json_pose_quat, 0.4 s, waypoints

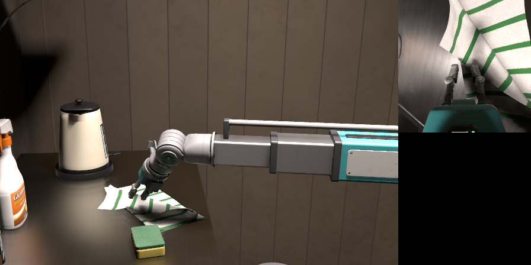R 435 -716 962, 3 -60 -80, -86 39 -33, 23. Camera 1208 135 1486, -73 -61 -30, -64 77 0
{"arm": {"position": [0.435, -0.716, 0.962], "rotation": [0.145, 0.474, -0.822, 0.282], "gripper": 0.023}}

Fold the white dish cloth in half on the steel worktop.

{"arm": {"position": [0.475, -0.802, 0.938], "rotation": [0.144, 0.594, -0.779, 0.137]}}
